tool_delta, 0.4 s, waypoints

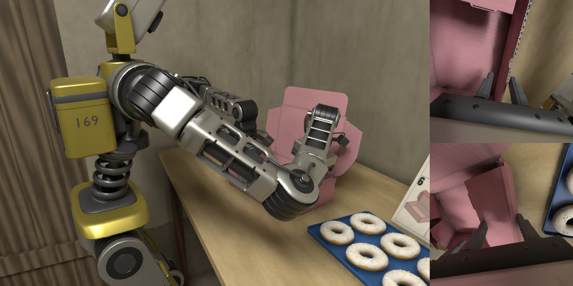R 237 396 780, -13 97 22, 51 26 -82, 63. L 79 407 865, 0 100 0, -86 0 -51, 35. Base. Camera 477, -2 32 95, 100 5 0

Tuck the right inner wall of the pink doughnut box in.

R500502502500500502499 L466477456497520498504 B500500500
